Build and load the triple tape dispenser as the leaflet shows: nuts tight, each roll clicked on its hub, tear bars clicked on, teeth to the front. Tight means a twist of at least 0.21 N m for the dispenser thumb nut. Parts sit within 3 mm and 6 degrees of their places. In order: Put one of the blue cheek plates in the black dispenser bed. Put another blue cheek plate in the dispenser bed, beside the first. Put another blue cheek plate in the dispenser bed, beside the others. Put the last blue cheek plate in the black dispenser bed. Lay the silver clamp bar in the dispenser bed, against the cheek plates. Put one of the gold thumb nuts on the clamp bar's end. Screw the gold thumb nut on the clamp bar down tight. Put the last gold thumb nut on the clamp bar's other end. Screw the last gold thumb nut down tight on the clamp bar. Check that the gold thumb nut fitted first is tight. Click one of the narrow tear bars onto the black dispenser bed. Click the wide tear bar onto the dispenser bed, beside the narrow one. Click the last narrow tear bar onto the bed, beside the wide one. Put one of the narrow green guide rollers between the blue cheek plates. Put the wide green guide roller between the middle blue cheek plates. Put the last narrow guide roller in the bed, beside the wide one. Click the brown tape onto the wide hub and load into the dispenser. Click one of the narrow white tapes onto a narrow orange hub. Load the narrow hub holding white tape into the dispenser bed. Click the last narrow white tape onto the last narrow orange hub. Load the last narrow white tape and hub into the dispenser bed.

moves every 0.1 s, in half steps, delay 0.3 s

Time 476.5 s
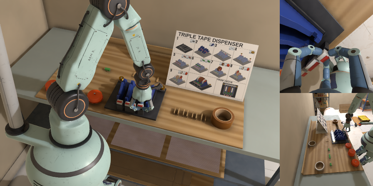C543 R510740478500600501492501400016t500479632i512506632m488506632e478597463

R500506500
hold
R499502497i495493496m505492494
R499498497i497496498
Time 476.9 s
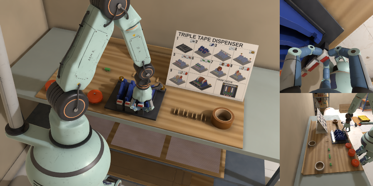C543 R510740478500600501492501400016t500479632i512506632m488506632e479597463

R498502499
R500504500
R500504500
R500506500
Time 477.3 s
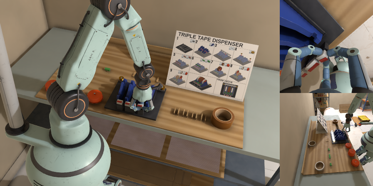C543 R510740478500600501492501400014t500480632i510504631m488506632e479597463

hold
R499506497t500510494i498497499m505491494
R498508499
hold
